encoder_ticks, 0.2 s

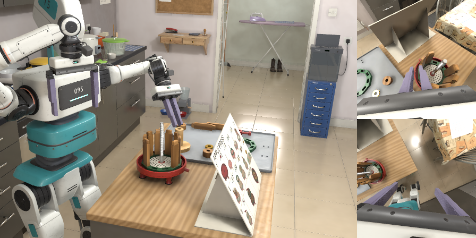R joints 144 45 -103 96 -49 112 -105, 360 -231 1260, 0 0 -100, -34 -94 0, 128. L joints 98 72 -82 129 -99 69 -139, 478 220 1084, 55 -26 -79, -35 -93 6, 18. Torso joints 386. Base. Camera 1248 -1099 1679, -47 81 -35, 86 51 2
3687,2559,880,3142,1494,3317,853,128,3167,2863,1112,3514,921,2829,468,18,386,0,0,2048

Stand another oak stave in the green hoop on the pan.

3687,2559,880,3141,1494,3317,853,128,3161,2907,1124,3499,936,2838,563,18,386,0,0,2048
